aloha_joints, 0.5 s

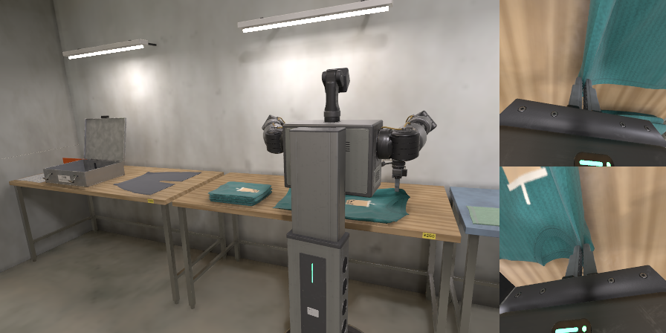R joints 98 7 -129 62 -61 27 -125, 631 -173 84, -6 0 -100, 100 5 -6, 5. L joints 98 35 -128 64 -65 22 -146, 602 428 83, -6 0 -100, -100 -5 6, 5. Torso joints 743. Base. Camera -1199 -413 646, 82 53 -23, 54 -84 -6
[1.714, 0.607, -2.239, 1.119, -1.133, 0.386, -2.551, 0.04, 1.705, 0.123, -2.248, 1.074, -1.063, 0.466, -2.185, 0.04, 0.743, 0.000, 0.000, 0.000]

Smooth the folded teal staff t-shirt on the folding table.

[1.590, 0.487, -2.278, 0.838, -1.053, 0.468, -2.629, 0.06, 1.569, 0.010, -2.302, 0.727, -1.050, 0.542, -2.337, 0.06, 0.744, 0.000, 0.000, 0.000]
